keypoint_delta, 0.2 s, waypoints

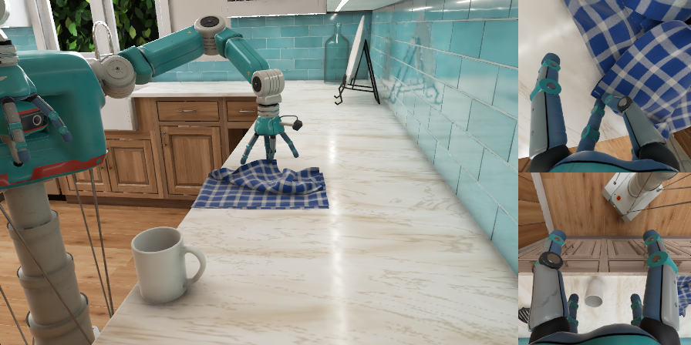R -402 168 601, 0 100 0, 81 0 58, 126, tips 0 -73 123, 72 0 123, 0 72 123, -72 0 123. L 19 354 1032, 0 100 1, 26 1 -97, 0, tips 0 4 124, 79 0 121, 0 -7 128, -79 0 121. Camera 401, -1 36 93, 100 3 0

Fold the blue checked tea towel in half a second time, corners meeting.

R500500500 L500500500500500500500500500t500475481i499500500m500544466r500500500
